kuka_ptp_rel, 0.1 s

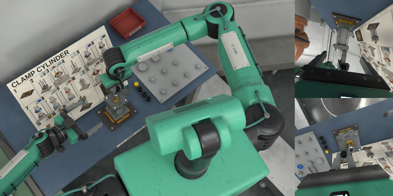R joints 85 19 -102 102 -98 78 -102, 513 -4 148, 0 0 -100, -11 99 0, 20. L joints 43 64 -84 114 -5 21 54, 463 135 138, 26 -94 -21, 96 26 0, 110. Torso joints 766. Base. Camera -90 230 1436, 36 -22 -91, -46 -89 4

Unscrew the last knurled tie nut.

R: PTP_REL {A1 0.06, A2 -0.06, A3 -0.08, A4 -0.02, A5 0.08, A6 -0.04, A7 -3.18}
R: GRIP(34.7)
